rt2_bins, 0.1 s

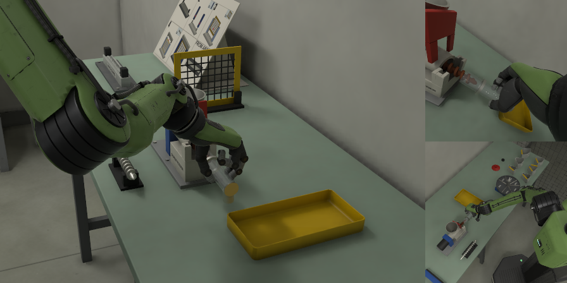R 387 -450 80, 7 -6 -100, 66 -74 9, 24, tips 15 26 124, 24 64 125, 7 65 125, -10 43 56. Camera -498 -746 615, 84 30 -45, 34 -94 1

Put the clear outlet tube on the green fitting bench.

0 122 123 128 127 127 128 231 128 128 128 128 128 128 128 128 128 128 128 128
